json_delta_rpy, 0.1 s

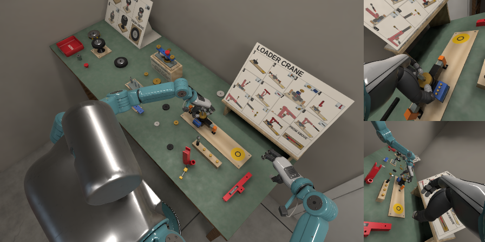R 509 -276 249, 18 37 -91, 40 82 41, 56, tips 15 11 124, 24 82 125, 6 82 126. L 580 114 71, -10 -14 -99, -87 49 2, 21, tips 17 -22 107, 17 -71 108, 6 -45 63. Base. Camera 78 -275 1043, 35 39 -85, 74 -68 0

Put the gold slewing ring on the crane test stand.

{"left": {"position": {"x": -0.1, "y": 0.0, "z": -1.6}, "grip": 0.06}}
